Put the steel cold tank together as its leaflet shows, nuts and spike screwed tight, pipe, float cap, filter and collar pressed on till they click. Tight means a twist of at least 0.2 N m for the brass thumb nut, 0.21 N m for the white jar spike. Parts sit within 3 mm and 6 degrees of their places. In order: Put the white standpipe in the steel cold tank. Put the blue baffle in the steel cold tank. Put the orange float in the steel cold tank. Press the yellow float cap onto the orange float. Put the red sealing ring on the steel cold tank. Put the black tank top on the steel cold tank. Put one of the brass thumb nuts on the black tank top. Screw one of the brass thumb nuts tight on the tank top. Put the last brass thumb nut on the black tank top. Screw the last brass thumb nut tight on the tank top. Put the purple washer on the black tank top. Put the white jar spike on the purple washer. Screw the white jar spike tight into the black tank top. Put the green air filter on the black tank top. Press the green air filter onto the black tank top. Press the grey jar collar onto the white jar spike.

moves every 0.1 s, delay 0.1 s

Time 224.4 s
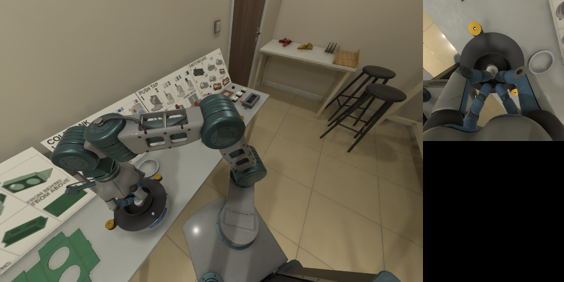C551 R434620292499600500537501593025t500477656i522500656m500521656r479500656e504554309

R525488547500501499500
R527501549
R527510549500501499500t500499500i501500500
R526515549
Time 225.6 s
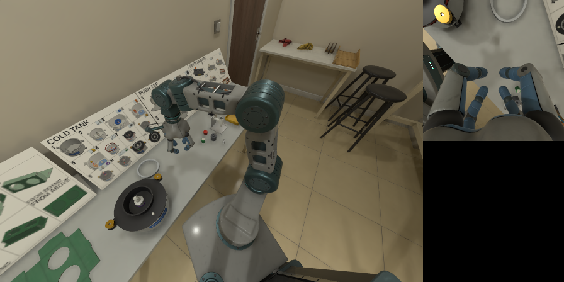C551 R464628348500600500540501591042t500469657i530500657m500530657r470500657e529552318

R528518546500502500500
R528519548
R527521547e500512520
R525523545501501500500
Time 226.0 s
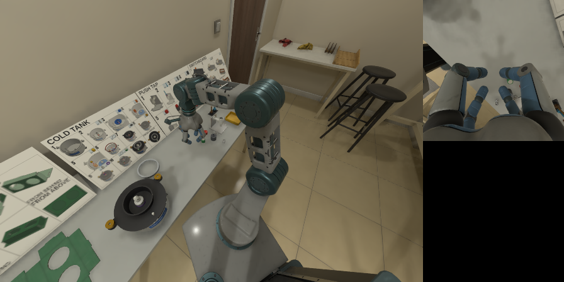C551 R477637370500600499543501590042t500469657i530500657m500530657r470500657e529554325

R522527539
R516531533501501500500
R510529520
R504522509
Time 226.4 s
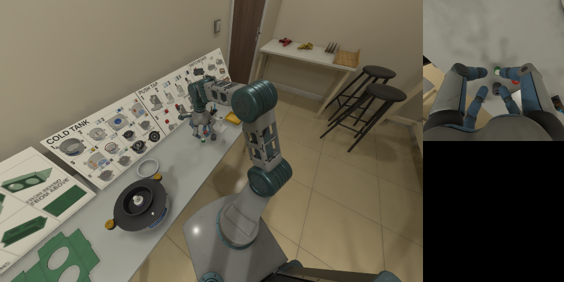C551 R486648387500600499544501590042t500469657i530500657m500530657r470500657e528559334

R500512502
hold
hold
hold
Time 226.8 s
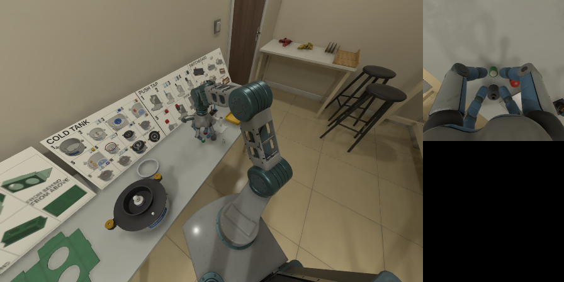C551 R487654390500600500544501590042t500469657i530500657m500530657r470500657e527561337

hold
hold
R500498500
hold
hold
